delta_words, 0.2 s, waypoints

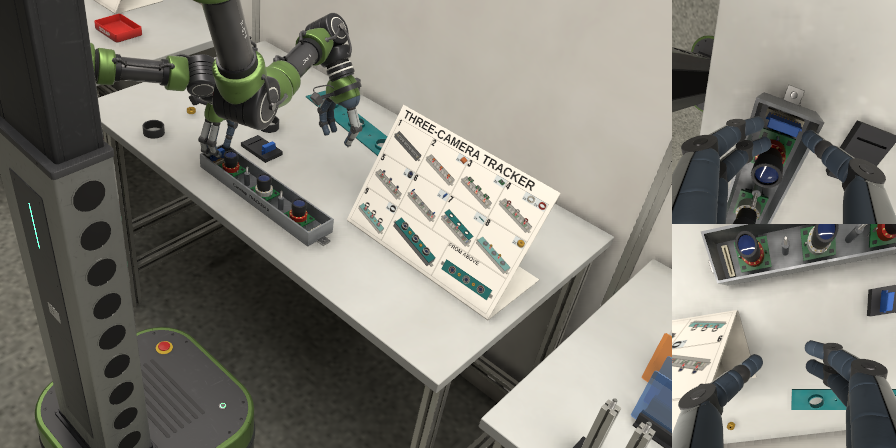R 81 951 1495, 0 100 0, -65 0 76, 46, tips 0 -32 146, 12 31 147, -12 31 147. L -210 1066 1577, -2 100 -4, 50 4 86, 37, tips 0 29 146, 12 -30 147, -12 -21 145. Base. Camera 1123, 5 63 77, 100 -8 0

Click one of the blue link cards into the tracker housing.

R right 0 open 1t500500499i500500499m500500500 L up 7 tipaway 0 open 1t500499500i500502500m500497500 B500500500
